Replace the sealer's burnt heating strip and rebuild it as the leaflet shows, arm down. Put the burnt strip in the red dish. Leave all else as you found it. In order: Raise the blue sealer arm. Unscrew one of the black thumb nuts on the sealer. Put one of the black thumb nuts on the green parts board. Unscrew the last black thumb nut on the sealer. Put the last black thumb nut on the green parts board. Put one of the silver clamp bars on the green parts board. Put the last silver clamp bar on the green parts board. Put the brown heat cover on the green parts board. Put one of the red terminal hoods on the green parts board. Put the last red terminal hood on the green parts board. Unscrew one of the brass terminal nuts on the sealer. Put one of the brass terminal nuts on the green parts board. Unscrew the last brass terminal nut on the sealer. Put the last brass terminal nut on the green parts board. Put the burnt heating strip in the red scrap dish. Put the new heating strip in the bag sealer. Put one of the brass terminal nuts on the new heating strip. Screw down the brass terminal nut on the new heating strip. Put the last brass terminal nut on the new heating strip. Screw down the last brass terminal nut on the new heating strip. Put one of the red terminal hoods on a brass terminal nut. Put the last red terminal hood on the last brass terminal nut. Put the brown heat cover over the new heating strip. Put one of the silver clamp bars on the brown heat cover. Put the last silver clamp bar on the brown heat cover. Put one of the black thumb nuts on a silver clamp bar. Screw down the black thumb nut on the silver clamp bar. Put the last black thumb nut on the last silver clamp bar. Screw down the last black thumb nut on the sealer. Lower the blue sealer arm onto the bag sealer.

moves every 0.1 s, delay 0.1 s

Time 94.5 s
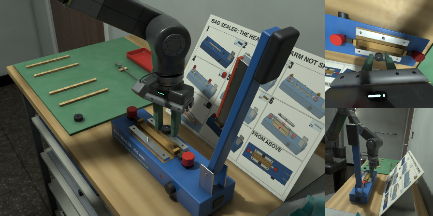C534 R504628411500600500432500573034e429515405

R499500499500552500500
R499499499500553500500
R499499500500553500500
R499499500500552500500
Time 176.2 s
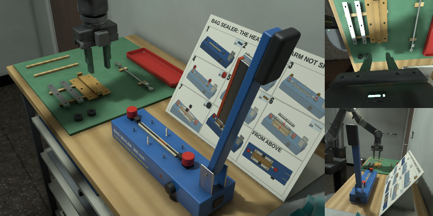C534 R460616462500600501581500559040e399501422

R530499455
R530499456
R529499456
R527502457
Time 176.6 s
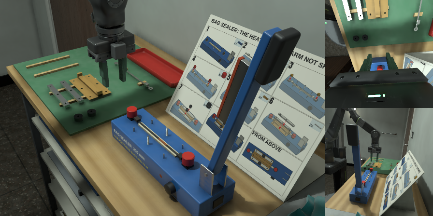C534 R473616444500600501581500559040e406501414

R524507460499499499500
R517516473
R508524487
R502524495
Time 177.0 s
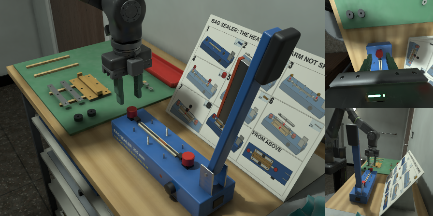C534 R482621430500600500581500559040e413504411

R500517498
R499509499
hold
hold
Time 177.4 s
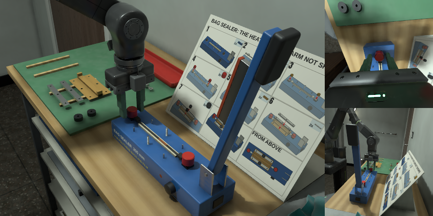C534 R482628429500600500581500559040e415506412

hold
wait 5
R500499501
R500499501500500500460
R499500501
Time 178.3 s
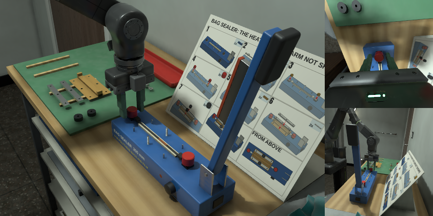C534 R482628429500600500581500559040e415506413

R499500500
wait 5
R500499499
R500498499
R500497499
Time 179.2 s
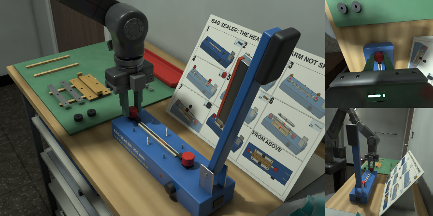C534 R482628430500600500581500559026e415506413

R499496499
R499498499
hold
hold
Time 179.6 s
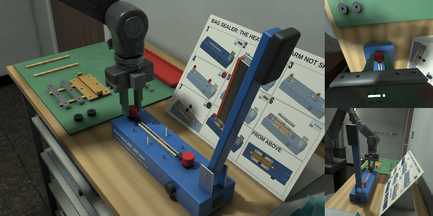C534 R482627429500600500581500559026e415506413

R499496499
R499492499
R499491499
R500490499
R500487500
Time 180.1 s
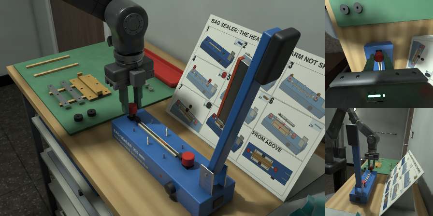C534 R482624429500600500581500559026e413504412

R498485502
R491489511
R485496523
R479503533
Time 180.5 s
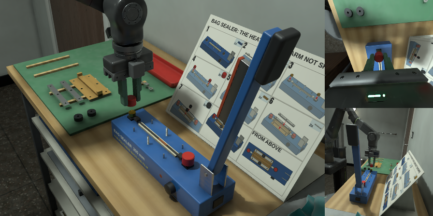C534 R480619433500600500581500559026e409503413

R475507538
R475513538
R477518535
R485525523
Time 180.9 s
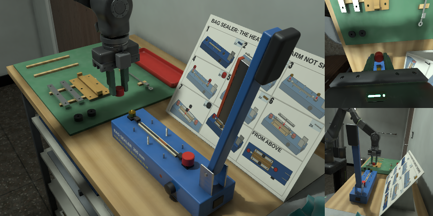C534 R470624449500600499581500559026e406504422

R492530511
R497530502
R499526499
R500518499
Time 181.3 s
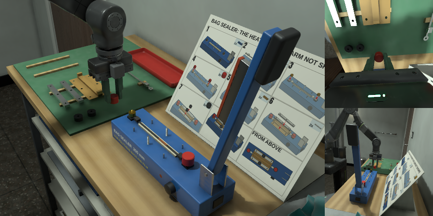C534 R467636454500600499581500559026e411510427

R500510499
R499504499
hold
hold
